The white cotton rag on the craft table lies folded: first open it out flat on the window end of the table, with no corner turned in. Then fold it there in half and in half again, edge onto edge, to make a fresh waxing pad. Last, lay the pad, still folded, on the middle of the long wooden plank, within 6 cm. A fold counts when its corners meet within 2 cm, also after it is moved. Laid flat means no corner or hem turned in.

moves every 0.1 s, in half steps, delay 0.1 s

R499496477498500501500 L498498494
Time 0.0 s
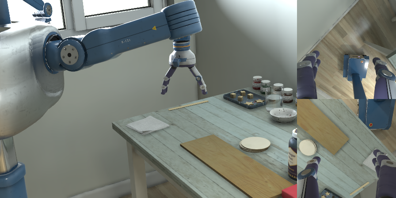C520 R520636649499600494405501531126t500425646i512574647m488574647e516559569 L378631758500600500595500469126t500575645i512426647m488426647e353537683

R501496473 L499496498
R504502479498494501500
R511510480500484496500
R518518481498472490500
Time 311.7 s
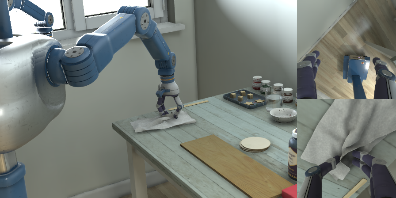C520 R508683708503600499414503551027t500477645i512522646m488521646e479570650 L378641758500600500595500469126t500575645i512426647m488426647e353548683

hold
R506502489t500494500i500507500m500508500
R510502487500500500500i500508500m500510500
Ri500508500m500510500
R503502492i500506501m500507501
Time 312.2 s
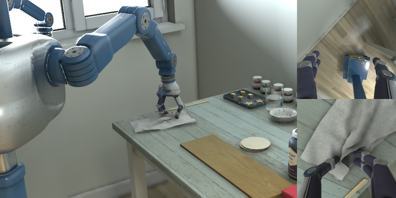C520 R509684708503600499414503551033t500474645i512525646m488524646e480570650 L378641758500600500595500469126t500575645i512426647m488426647e353548683

Ri500505501
hold
Rt500503499i500499500m500500501
Rt500507499i500496500m500496500
R501500493t500504499i500497500m500497500
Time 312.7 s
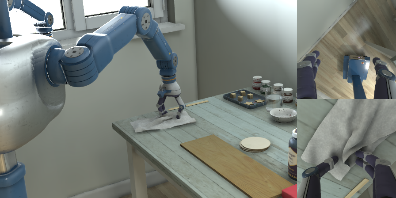C520 R510683708502600499414502551041t500471645i512530646m488530646e480570650 L378641758500600500595500469126t500575645i512426647m488426647e353548683

R501496493t500496500i500503500m500503500
R499488498t500487501i500509500m500509500
R497480503t500486501i500510500m500510500
R496466506
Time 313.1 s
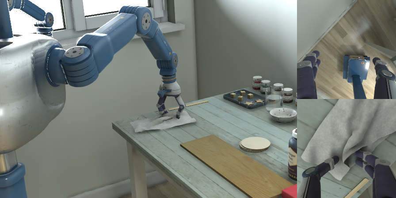C520 R510683708502600499414503551043t500471645i512531646m488531646e480569649 L378641758500600500595500469126t500575645i512426647m488426647e353548683

R496448506
R489444500500506500500
R478448494500514500500
R465464485500524500500
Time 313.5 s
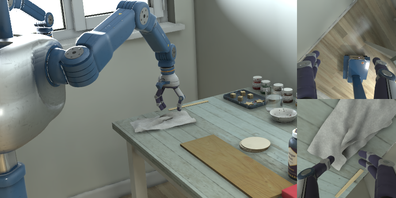C520 R509675710503600499414503551059t500461645i512537646m488538646e478564648 L378641758500600500595500469126t500575645i512426647m488426647e353548683

R456476480502532499500
R451486478503536501500
R450488476501534502500
R448488475501536502500
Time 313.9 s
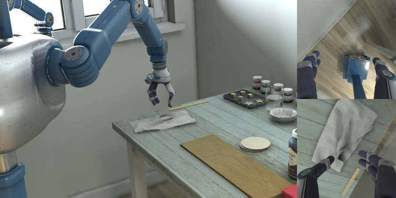C520 R500669707502600500428502569059t500461645i512537646m488538646e474555647 L378641758500600500595500469126t500575645i512426647m488426647e353548683

R448488475501536502500
R448488477501536502500
R451488478500536500500
R448488477500536500500
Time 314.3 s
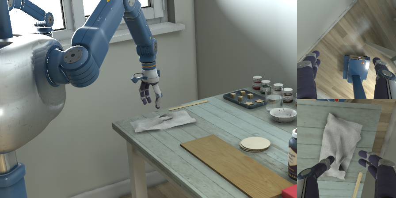C520 R489666703501600500448501585059t500461645i512537646m488538646e468548645 L378641758500600500595500469126t500575645i512426647m488426647e353548683

R450490476501534502500
R456490478501530502500
R464490483501526502500
R477494488501516502500
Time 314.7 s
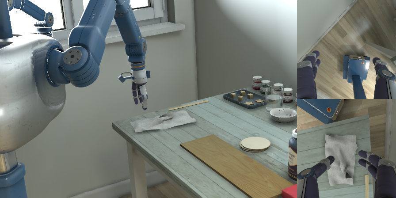C520 R479665699501600500469500595059t500461645i512537646m488538646e460542645 L378641758500600500595500469126t500575645i512426647m488426647e353548683

hold
R497498497
hold
hold
